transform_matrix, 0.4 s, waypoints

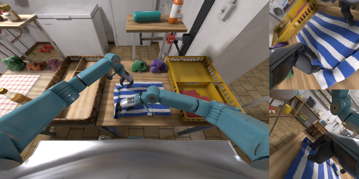R 325 65 42, 0 27 -96, -1 96 27, 25, tips 15 27 124, 21 67 125, 4 67 125. L 510 69 43, 0 26 -97, -1 97 26, 25, tips 15 -27 124, 21 -67 125, 4 -67 125. Base. Head 0 57. Camera 127 0 581, 54 0 -84, 0 -100 0
right matrix: -1.000 -0.006 -0.004 0.325 -0.006 0.963 0.269 0.065 0.002 0.269 -0.963 0.042; gripper: 0.025; thumb: 0.015 0.027 0.124; index: 0.021 0.067 0.125; middle: 0.004 0.067 0.125
left matrix: -1.000 -0.005 0.004 0.510 -0.004 0.967 0.256 0.069 -0.005 0.256 -0.967 0.043; gripper: 0.025; thumb: 0.015 -0.027 0.124; index: 0.021 -0.067 0.125; middle: 0.004 -0.067 0.125
base: 0.000 0.000 0.000
head: 0.001 1.000

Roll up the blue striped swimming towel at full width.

right matrix: -1.000 -0.005 -0.003 0.321 -0.005 0.992 0.127 0.073 0.002 0.127 -0.992 0.052; gripper: 0.031; thumb: 0.015 0.024 0.124; index: 0.021 0.069 0.125; middle: 0.004 0.069 0.125
left matrix: -1.000 -0.006 0.006 0.513 -0.005 0.997 0.074 0.081 -0.006 0.074 -0.997 0.052; gripper: 0.031; thumb: 0.015 -0.024 0.124; index: 0.021 -0.069 0.125; middle: 0.004 -0.069 0.125
base: 0.000 -0.001 0.000
